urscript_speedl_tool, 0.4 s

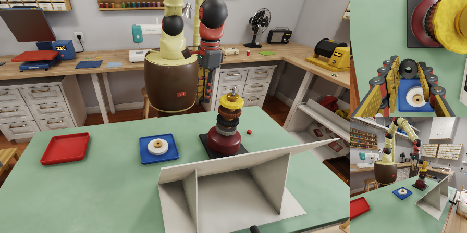R 115 333 621, 1 100 0, 26 0 -97, 30. Base. Camera 547, 0 57 82, 100 0 0

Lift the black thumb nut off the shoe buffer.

speedl(in_tool([-0.060, -0.063, 0.219, 0.00, 0.01, 1.14]), a=5)
rq_move(254)
set_base([0.000, 0.000, 0.000])
